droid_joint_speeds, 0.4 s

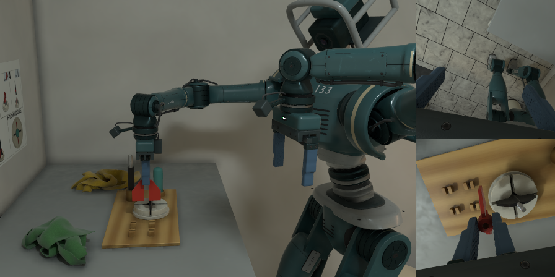R joints 86 25 -85 76 -95 92 -118, 546 -125 990, 1 0 -100, -20 -98 0, 20. L joints -20 118 39 129 -60 86 -128, 315 273 1128, 0 0 -100, 0 -100 0, 110. Torso joints 431. Base. Camera 723 994 1401, -29 -92 -25, -95 30 1

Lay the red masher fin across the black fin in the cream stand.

[-0.06, 0.31, -0.01, 0.29, -0.02, -0.04, -0.02, 0.91, 0.00, 0.00, 0.00, 0.00, 0.00, 0.00, 0.00, 0.00, 0.000, 0.000, 0.000, 0.000]
